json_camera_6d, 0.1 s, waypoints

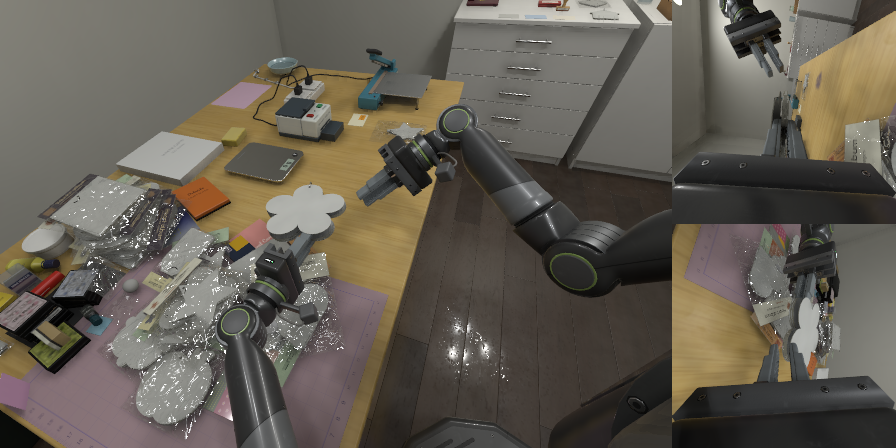R 61 -56 628, -76 57 31, -62 -51 -60, 14. L -54 27 605, 44 -68 59, 12 70 71, 7. Camera 1352, -6 -68 -73
{"right": {"position": [0.061, -0.056, 0.628], "rotation": [0.183, 0.650, -0.738, -0.620, -0.506, -0.600], "gripper": 0.014}, "left": {"position": [-0.054, 0.027, 0.605], "rotation": [0.889, 0.242, -0.388, 0.119, 0.696, 0.708], "gripper": 0.007}}

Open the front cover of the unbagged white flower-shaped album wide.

{"right": {"position": [0.051, -0.051, 0.630], "rotation": [0.180, 0.652, -0.737, -0.626, -0.502, -0.597], "gripper": 0.014}, "left": {"position": [-0.024, 0.003, 0.624], "rotation": [0.872, 0.277, -0.403, 0.114, 0.687, 0.718], "gripper": 0.006}}
